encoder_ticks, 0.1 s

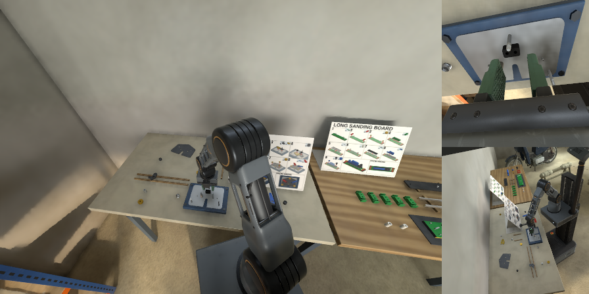R joints -14 30 118 0 32 36, 445 95 947, 1 0 -100, -37 -93 0, 34. Torso joints 582. Base. Camera 20 146 1615, 71 -19 -68, -26 -97 0
1889,2385,3393,2043,2411,2458,34,582,0,0,2048

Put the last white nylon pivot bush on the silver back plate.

1946,2349,3424,2048,2421,2392,28,582,0,0,2048
